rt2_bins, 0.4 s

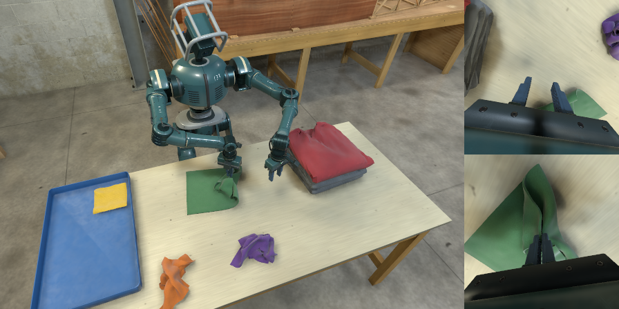R 421 20 871, 0 0 -100, 63 78 0, 5. L 583 185 966, 0 0 -100, 32 -95 0, 40. Base. Camera 1317 -288 1938, -67 24 -70, 34 94 0

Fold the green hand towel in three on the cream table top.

0 130 127 162 128 128 126 255 128 128 128 128 128 128 161 128 128 128
